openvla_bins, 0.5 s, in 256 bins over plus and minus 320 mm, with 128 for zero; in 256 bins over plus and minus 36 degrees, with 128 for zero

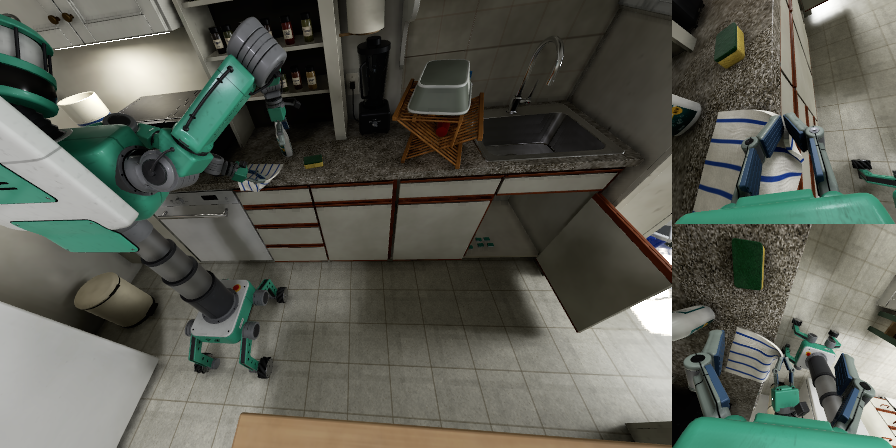R -216 -369 1012, 12 65 75, 3 75 -66, 116. L -347 -212 1137, 80 19 57, 10 89 -45, 3. Base. Camera 1581, -12 -66 -75

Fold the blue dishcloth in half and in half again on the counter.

128 128 128 128 128 128 255 130 129 128 140 135 134 0 128 128 128
